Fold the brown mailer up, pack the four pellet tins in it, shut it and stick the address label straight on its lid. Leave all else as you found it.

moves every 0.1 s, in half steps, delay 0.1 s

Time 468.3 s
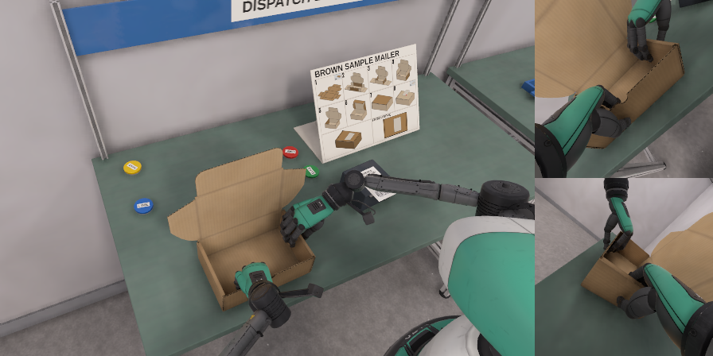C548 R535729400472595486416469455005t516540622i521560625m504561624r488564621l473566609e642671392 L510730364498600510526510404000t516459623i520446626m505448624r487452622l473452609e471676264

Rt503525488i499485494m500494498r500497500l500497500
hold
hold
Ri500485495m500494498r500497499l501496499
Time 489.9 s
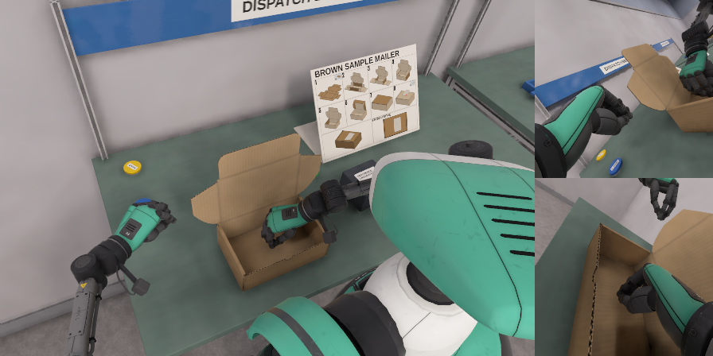C548 R520731399487599500401487493000t514546622i520552626m505550625r487551622l472553609e631666417 L455700392535569563466572440000t514452622i524450625m504451625r487449622l472447610e451661273

hold
R501500498
hold
hold
hold
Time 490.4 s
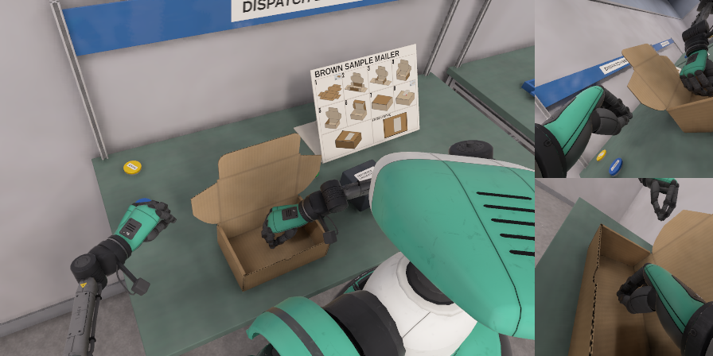C548 R520731399487599500401487493000t514546622i520552626m505550625r487551622l472553609e631666417 L455700392535569563466573440000t514452622i524450625m504451625r487449622l472447610e450661273

R500502500 L503500510500506500500
R500504500 L505502519501514498500
R500506500 L507502525501518498500
R500508500 L507502525503516499500
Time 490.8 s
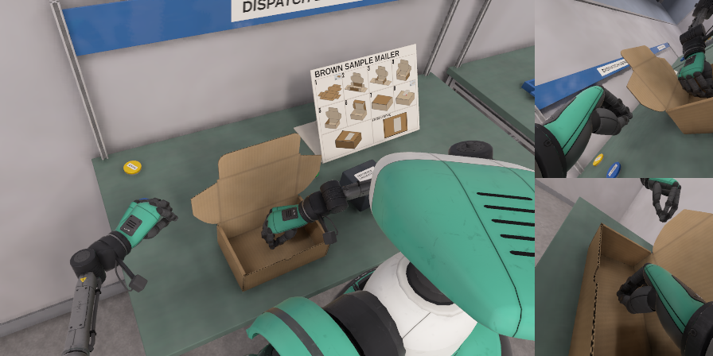C548 R520732399487599500401487493000t514546622i520552626m505550625r487551622l472553609e631666417 L456701395541568561462573443000t514452622i524450625m504451625r487449622l472447610e450664278

R501506498499500502500 L507502525502516501500
R501506498 L507502525500516500500
R501506498 L507502525500516500500
R500506500 L509502525501516498500
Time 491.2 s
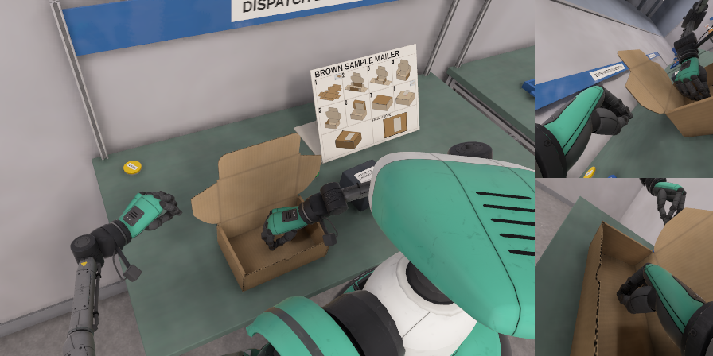C548 R520733398486599499401486493000t514546622i520552626m505550625r487551622l472553609e631667417 L458701400548568556456574448000t514452622i524450625m504451625r487449622l472447610e450666288

R500506500 L509502525503518499500
R500506500 L508502523503516499500
L505502515500510500500
R501500498 L502500505
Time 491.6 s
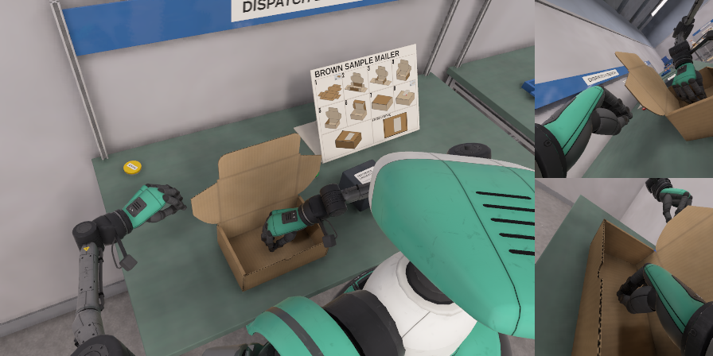C548 R520734398486599499401486493000t514546622i520552626m505550625r487551622l472553609e631667417 L459702404554567551452575454000t514452622i524450625m504451625r487449622l472447610e451668297

hold
hold
hold
hold
R500504500
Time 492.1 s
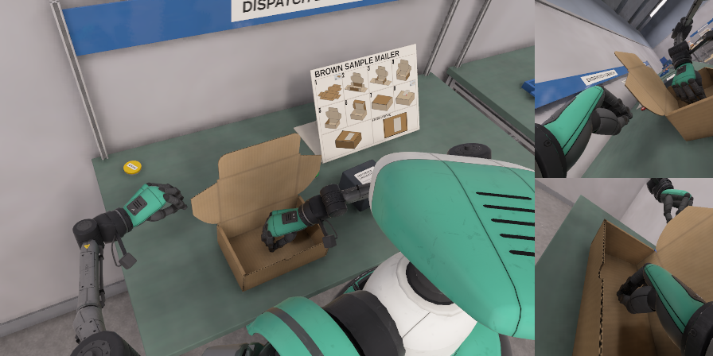C548 R520734398486599499401486493000t514546622i520552626m505550625r487551622l472553609e631667417 L459702404554567551452574454000t514452622i524450625m504451625r487449622l472447610e451668298

R500508500
R502514501
R502520501i499482492
R502522501
R502524501499500497500
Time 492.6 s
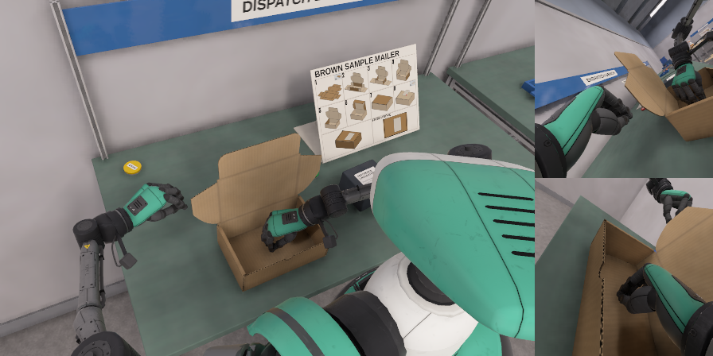C548 R520734398485599500401485493000t514546622i521551626m505549625r487551622l472553609e631668417 L460702404554567551452574454000t514452622i524450625m504451625r487449622l472447610e451668298

R503526497
hold
hold
L513502512
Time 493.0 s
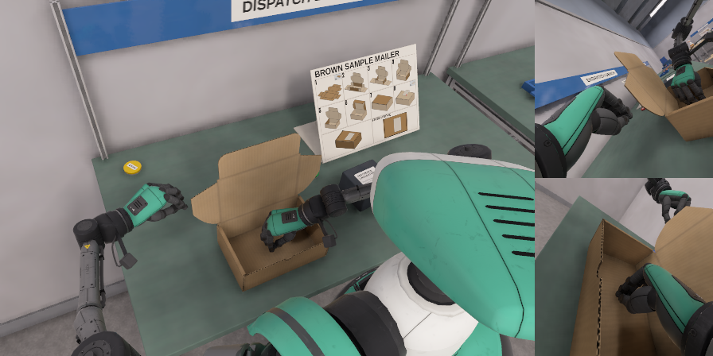C548 R520734399484599499401484493000t514547622i522550625m505549624r487551622l472553609e631668417 L460702404554567551452574454000t514452622i524450625m504451625r487449622l472447610e451668298

R506528496 L526504521
L536506523
L533506520
L525502502
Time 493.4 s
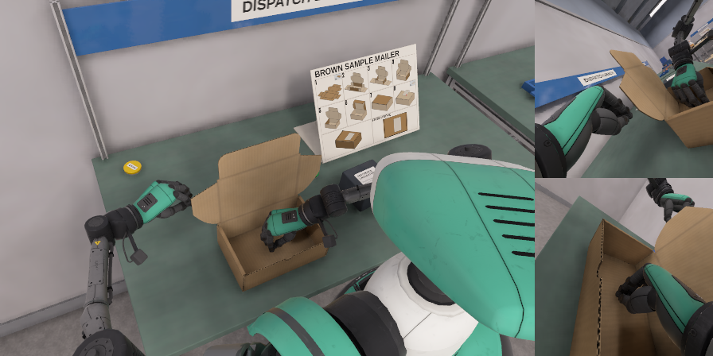C548 R520734399484599499402484493000t514547622i522550625m505549624r487551622l472553609e631668417 L466703408554567551451574454000t514452622i524450625m504451625r487449622l472447610e452669299

L515498484
L507496473
L507496471
L509496471
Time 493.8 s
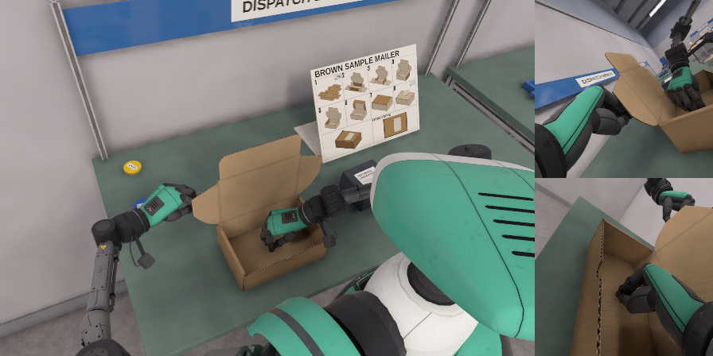C548 R520734399484599499402484493000t514547622i522550625m505549624r487551622l472553609e631668417 L469702403554567551452574454000t514452622i524450625m504451625r487449622l472447610e451668293

L511498472
L513498473500500500500
L514500475500498500500
L513502477
